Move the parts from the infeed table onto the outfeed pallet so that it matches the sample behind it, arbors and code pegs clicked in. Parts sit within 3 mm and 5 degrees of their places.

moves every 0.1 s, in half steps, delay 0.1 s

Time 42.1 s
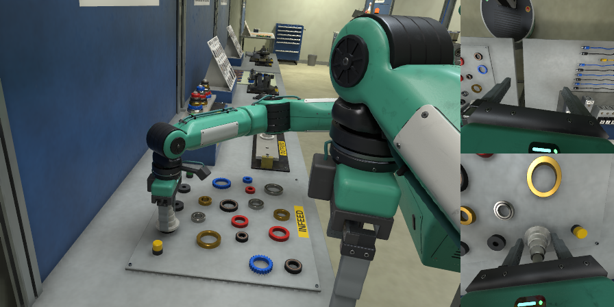C524 R466627429500600500491500400060e536574491 L530564320499600500476500403110e565551244

R503498500500500500460
R501498502500500500460
R502498503500500500490
R504498502500500500490
R504498502498500501490
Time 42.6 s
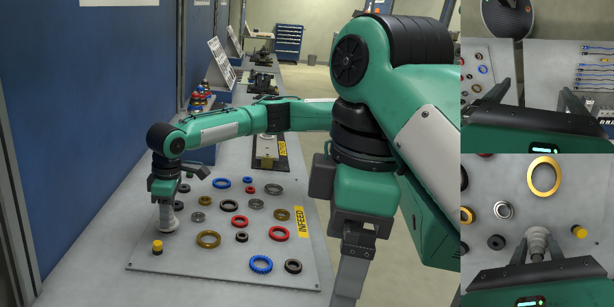C524 R466627429500600500491500400041e535574491 L530563320499600500476500403110e565551244

hold
R501498502
hold
hold
hold
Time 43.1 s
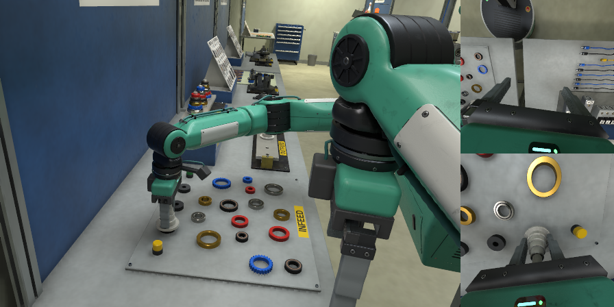C524 R466627429500600500491500400041e536574491 L530563320499600500476500403110e565551244

R503484500
R502464503
R508436511
R518418524
R534428552e515466551
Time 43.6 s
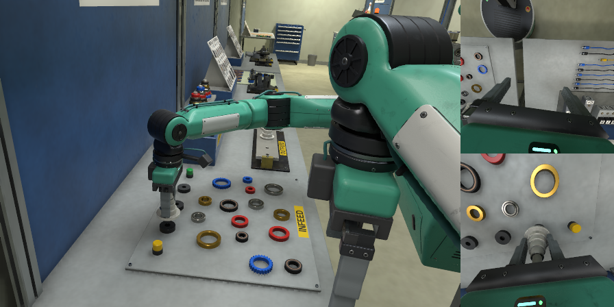C524 R467617430499600500491500400041e536571493 L530564319500600500476500403110e565551244

R547450577e531480574
R557474593e543492588
R562492596500500497500
R562500596
R562500596
